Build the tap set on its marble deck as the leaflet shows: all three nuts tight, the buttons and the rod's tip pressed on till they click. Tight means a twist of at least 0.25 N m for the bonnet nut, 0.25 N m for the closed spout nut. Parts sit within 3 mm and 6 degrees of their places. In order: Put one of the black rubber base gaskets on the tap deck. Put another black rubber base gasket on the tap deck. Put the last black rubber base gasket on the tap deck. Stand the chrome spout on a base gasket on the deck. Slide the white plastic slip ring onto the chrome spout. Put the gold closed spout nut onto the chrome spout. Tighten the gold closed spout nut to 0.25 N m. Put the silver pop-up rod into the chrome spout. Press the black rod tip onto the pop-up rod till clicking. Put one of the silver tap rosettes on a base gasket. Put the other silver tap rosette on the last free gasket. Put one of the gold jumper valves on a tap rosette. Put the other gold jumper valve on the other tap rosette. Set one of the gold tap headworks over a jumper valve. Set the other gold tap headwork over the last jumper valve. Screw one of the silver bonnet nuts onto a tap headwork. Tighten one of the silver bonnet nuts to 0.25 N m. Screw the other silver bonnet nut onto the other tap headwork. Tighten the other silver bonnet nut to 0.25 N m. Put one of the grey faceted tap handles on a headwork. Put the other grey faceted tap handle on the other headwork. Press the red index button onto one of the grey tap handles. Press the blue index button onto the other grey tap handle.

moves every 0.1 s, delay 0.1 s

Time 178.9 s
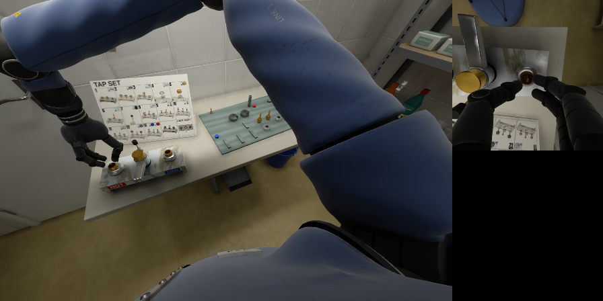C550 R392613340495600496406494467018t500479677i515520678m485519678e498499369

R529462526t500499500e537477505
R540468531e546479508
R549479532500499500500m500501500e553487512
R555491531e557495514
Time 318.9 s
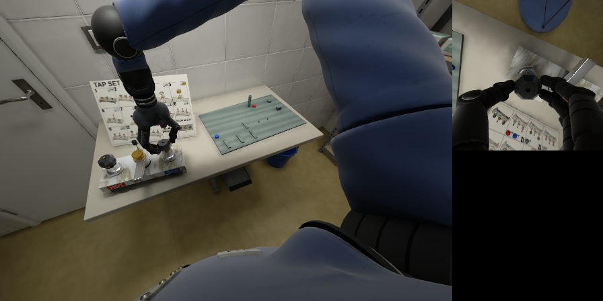C550 R441609354498600499425498433045t500466676i515533678m485533678e542488377

R500505498
R500505498
R499505498
R499503498
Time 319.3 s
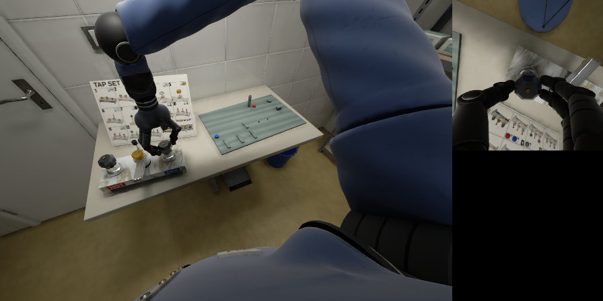C550 R441612354498600499425498433045t500466676i515533678m485533678e542489378

hold
R500500498
hold
R499499499
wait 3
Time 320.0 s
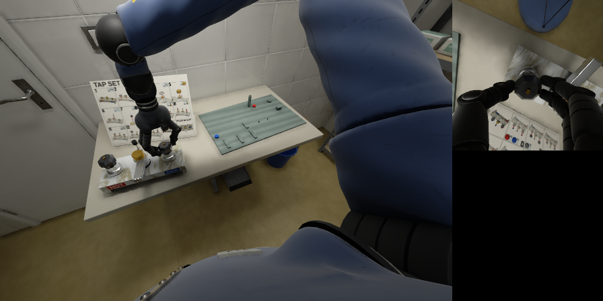C550 R441612354498600499425498433045t500466676i515533678m485533678e541490378

Rt500514497m500489497
Rt500507499i500495499m500495499
Rt500499500i500501500m500501500
Rt500498500i500502500m500502500
Rt500497500i500503500m500503500
Rt500497500i500504500m500504500
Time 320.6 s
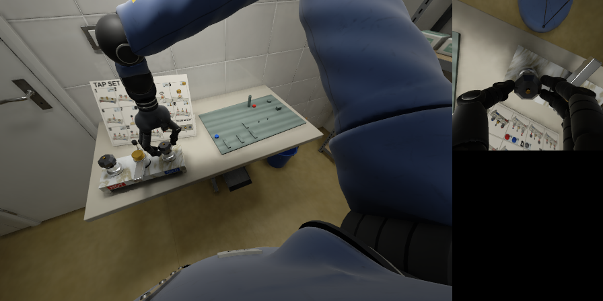C550 R441612354498600499425498433048t500464676i515535678m485535678e541490378

Rt500497500i500504500m500504500
hold
Rt500498500
R500493498
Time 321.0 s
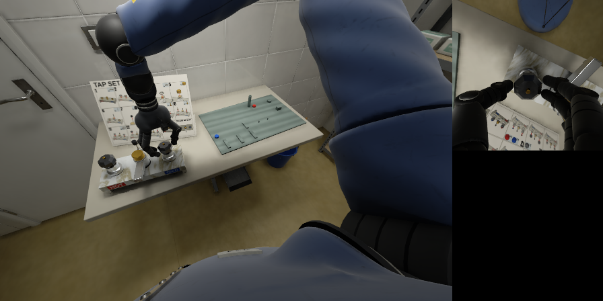C550 R441613354498600498425498433056t500461676i515539678m485539678e541490378

R500484498
R500472499t500499500
R500461499
R499465499e507480490
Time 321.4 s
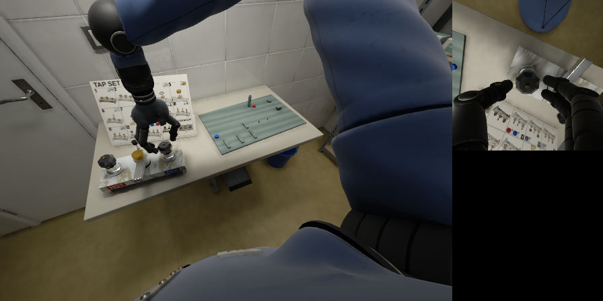C550 R441605354498600499426498433057t500459676i515539678m485539678e543487377

R499481498
R499496499
hold
hold
